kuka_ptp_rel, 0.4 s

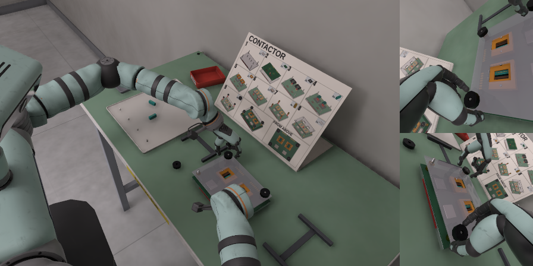R joints 70 69 -59 117 85 -66 50, 512 -156 920, 0 1 -100, 80 59 0, 21, tips 13 16 105, 13 62 106, 5 36 62. L joints 92 42 -78 80 94 -55 33, 615 21 917, 0 0 -100, -71 70 0, 27, tips 13 -12 105, 12 -66 106, 6 -36 62. Torso joints 205. Base. Camera 211 -488 1647, 36 61 -70, 86 -51 0

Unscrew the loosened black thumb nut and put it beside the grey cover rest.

R: PTP_REL {A1 3.75, A2 -3.38, A3 -3.77, A4 4.07, A5 -7.36, A6 -17.66, A7 37.67}
L: GRIP(27.6)
